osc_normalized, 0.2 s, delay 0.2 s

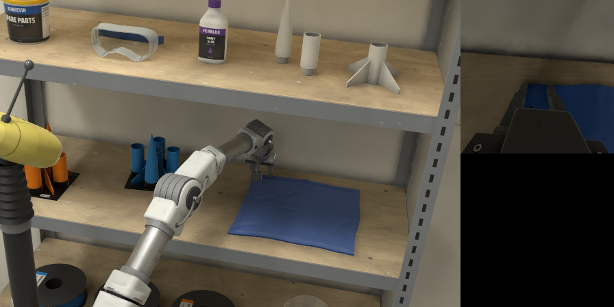R 694 380 19, 43 41 -81, 69 -72 0, 36. Camera -306 -872 930, 51 72 -47, 83 -55 6

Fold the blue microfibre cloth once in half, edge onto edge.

[0.038, -0.046, -0.012, -0.013, -0.005, 0.001, 0.45]
